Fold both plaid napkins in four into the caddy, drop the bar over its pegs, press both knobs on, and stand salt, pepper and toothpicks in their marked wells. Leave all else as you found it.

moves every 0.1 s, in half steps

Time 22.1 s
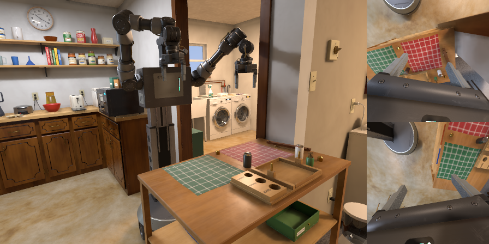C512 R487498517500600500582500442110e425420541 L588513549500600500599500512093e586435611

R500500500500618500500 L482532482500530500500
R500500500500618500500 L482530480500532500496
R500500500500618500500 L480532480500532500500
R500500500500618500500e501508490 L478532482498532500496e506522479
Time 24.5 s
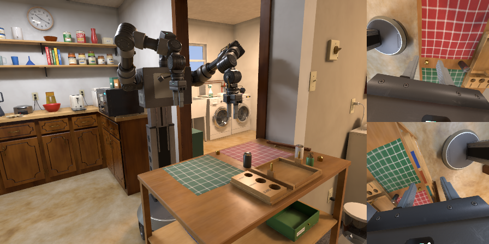C512 R492534517499600500459500591059e432445519 L564552526500600500536500407044e579458583

R514602499500534500500e528570465 L480532482500530500500e494532479
R512598501500534500491e525568469 L480532482500532500496
R510592501500536500500e526566475 L480532484500532500500
R508582501500536498495e522560480 L478530484500532500496
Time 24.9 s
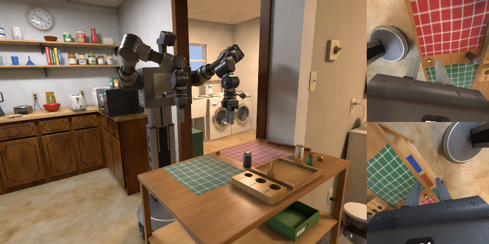C512 R494554517499600500483500598038e438458513 L560559523500600500515500401036e577464578

R508566499500536498500 L478530482500530500500e484526480
R506550499498532500500 L482528484500528500500e490532481
R504530500500520500500 L487520489500518500500
R502510502500508500500
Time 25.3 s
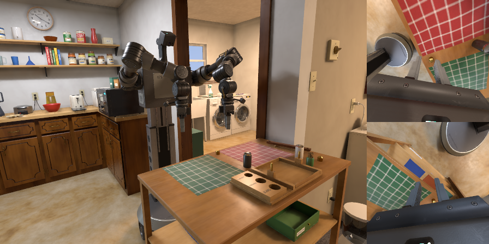C512 R496565517500600500504500600033e441467511 L556564520500600500496500400032e574469574

hold
hold
hold
hold
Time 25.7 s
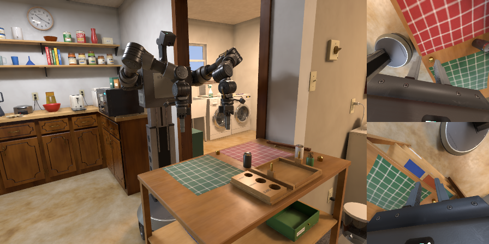C512 R496565517500600500504500600033e441467510 L556564520500600500496500400032e574469574

B500500499
B500500493
L500500502 B500500480
L498500500500502500500 B500500465
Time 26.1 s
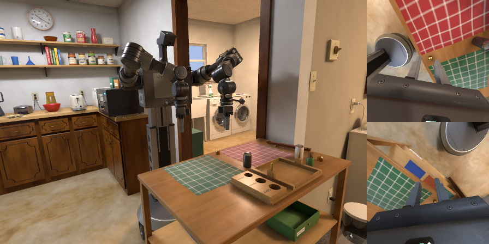C512 R493565516499600500507500600033e438467511 L554565517500600500494500400032e572469571

R494500497 L494500497 B500500452
B500500441
B500500433
L498498500 B500500426
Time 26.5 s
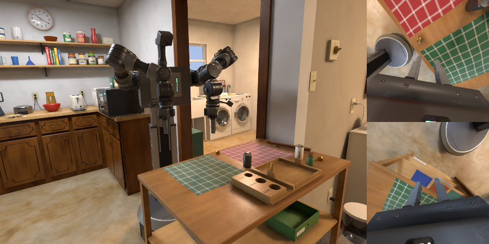C512 R472565512500600500523500597033e417467516 L531565503500600500476500403032e559469553

R498498502 B500500426
B500500426
B500500430
B500500436
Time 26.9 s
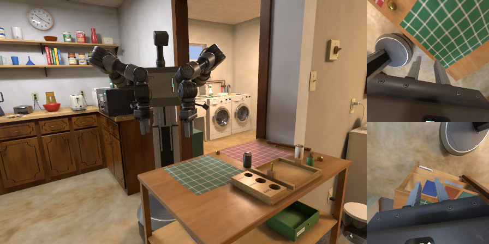C512 R447565512500600500541500591033e391467528 L504564492500600500458500409032e538469534

B500500446
R504500502 B500500457
L504500502 B500500471
B500500485
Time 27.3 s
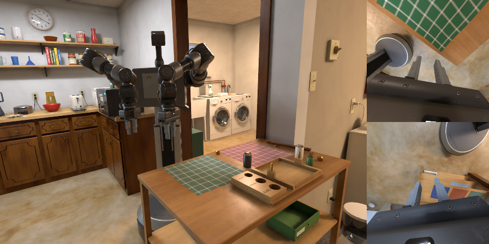C512 R428565516500600500555500584033e378467538 L481564487500600500445500416032e524469524

R506500499 L506500501 B504500496
L506500499 B514500501
B527500501
R497504492 B538500501
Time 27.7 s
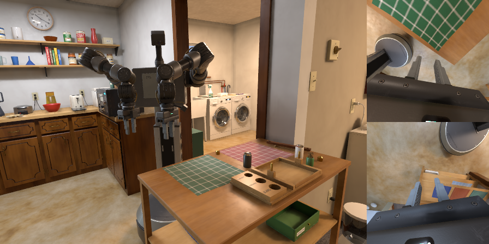C512 R427564512500600500556501583033e377467533 L480564482500600499444499417032e523469518

B548500501
B556500500
B561500500
B562500500
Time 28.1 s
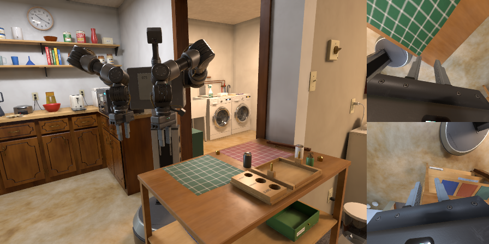C512 R424565488500600500556500583033e374467511 L477565458500600500444500417032e521469496

B561500500
B557500500
B550500500
B542500500
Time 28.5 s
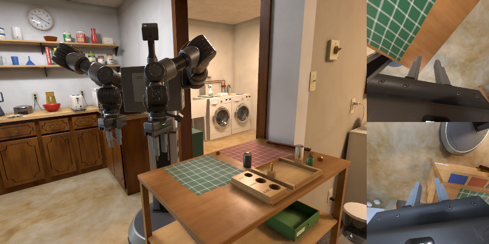C512 R422565466500600500556500583033e372467486 L475565436500600500444500417032e518469472

B530500500
B518500501
B506500502
B500500506
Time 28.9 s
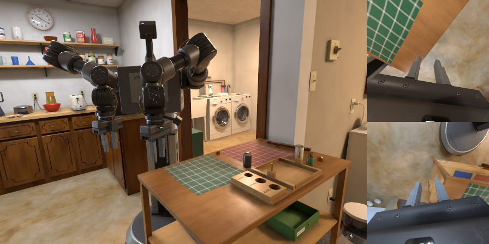C512 R421565454500600501556499583033e371467477 L474565425500600501444501417032e518469463

B499500514
B500500525
R504502496 B500500534
L506504497500498502500 B500500542
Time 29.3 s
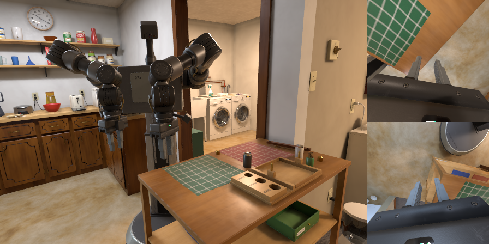C512 R427565454500600500551500586033e378467473 L482564427500600500448500414032e525469468

R504498500 B500500549
B500500557
B500500562
B500500569
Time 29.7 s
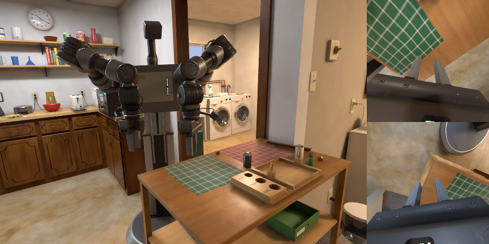C512 R447564451500600500538500593033e396467462 L505565433500600500463500407032e543469481

R502502500 L502500500 B500500574
B500500579
B500500581
B500500582
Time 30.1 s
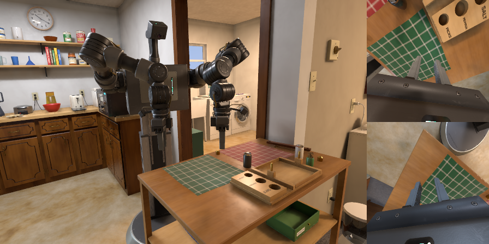C512 R479565453500600500513500599033e424467452 L540565450499600500487500401032e563469503

B500500584
B500500583
B500500584
B500500582
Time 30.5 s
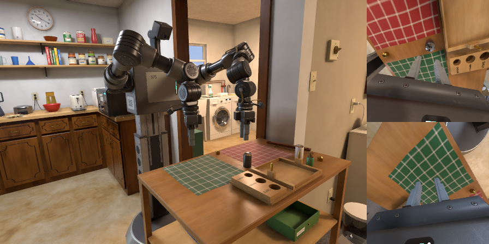C512 R509565463500600500489500599033e456467448 L568565476500600500512500401032e577469532

B500500578
B500500575
B500500570
B500500564
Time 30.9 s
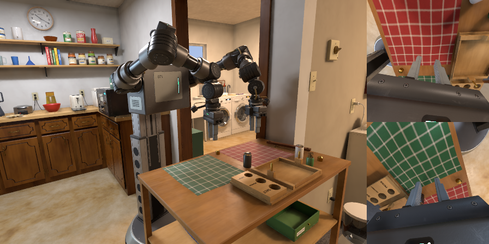C512 R533565479500600500467500594033e485467452 L588565504500600499534500406032e584469561

B500500557
B500500550
B500500543
R498498498 L498498498 B500500534
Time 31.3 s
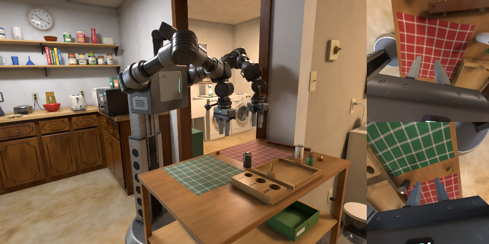C512 R547565492500600500453500588033e503467458 L598565525500600499548500412032e585469581

B500500526
L498500496 B500500517
R498500496 L498500496
hold
